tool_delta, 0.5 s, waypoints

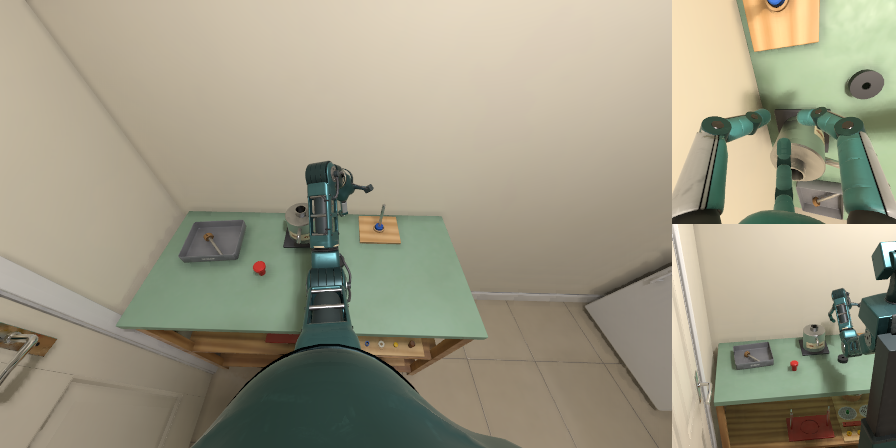R 7 543 562, -1 96 26, -63 20 -75, 37, tips 0 -27 153, 23 13 152, -23 13 152. Base. Camera 714, 0 75 66, 100 0 0

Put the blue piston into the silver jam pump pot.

R615377512479523528501t500500499i500500500m500501499 B500500500
